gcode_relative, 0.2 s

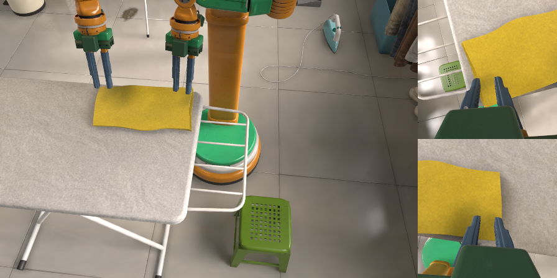R 382 -293 938, 37 3 -93, 7 -100 0, 22. L 378 -86 938, 36 -6 -93, -18 -98 -1, 22. Camera 944 49 1574, -55 -7 -84, -11 99 -1

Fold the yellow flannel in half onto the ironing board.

T1 G91 G1 X-5.8 Y1.5 Z-11.5 A0.3 B0.6 C-0.1 S21.6
T2 G91 G1 X-6.2 Y-0.8 Z-10.7 A-0.1 B0.1 C0.2 S22.1
